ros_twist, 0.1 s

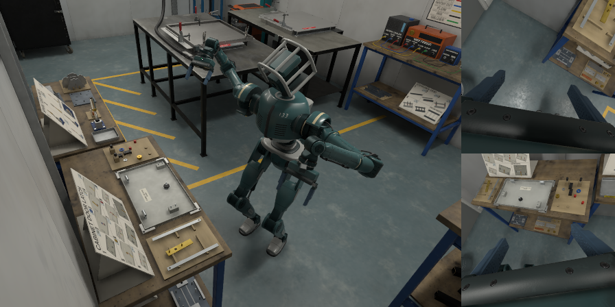R 257 -406 368, 71 14 -69, 15 -99 -5, 110. L 477 351 221, 44 0 -90, 1 -100 0, 110. Base. Camera 1284 681 1055, -61 -49 -62, -66 75 5

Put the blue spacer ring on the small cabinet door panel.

right_twist: {linear: {x: 0.162, y: -0.023, z: -0.124}, angular: {x: 0.28, y: 0.29, z: -0.06}}
right_gripper: {position: 0.110}
left_twist: {linear: {x: 0.000, y: 0.000, z: 0.000}, angular: {x: 0.00, y: 0.00, z: 0.00}}
left_gripper: {position: 0.110}
cmd_vel: {linear: {x: 0.000, y: 0.000}, angular: {z: 0.00}}
